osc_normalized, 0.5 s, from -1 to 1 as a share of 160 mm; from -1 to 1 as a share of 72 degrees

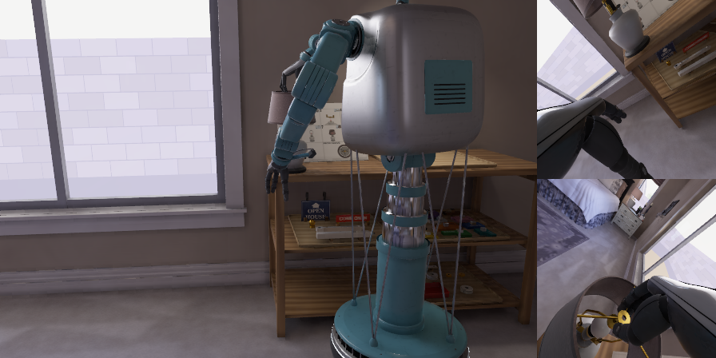R 508 163 1061, 0 0 -100, 52 85 0, 17, tips 15 30 124, 24 61 126, 7 62 126. L 191 375 739, 0 0 -100, -100 0 0, 96, tips 15 12 123, 21 -106 124, 4 -106 125. Base. Camera -1048 944 1097, 90 -39 -22, -40 -92 -2

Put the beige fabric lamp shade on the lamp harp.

[-0.024, 0.001, -0.019, 0.000, 0.000, 0.000, 0.96, 0.000, 0.000, 0.000, 0.000, 0.000, 0.000, 0.000, 0.000, 0.000, 0.000, 0.000, 0.000, 0.000, 0.000, 0.000, -1.00, 0.000, 0.000, 0.000, 0.000, 0.000, 0.000, 0.000, 0.000, 0.000, 0.000, 0.000, 0.000]
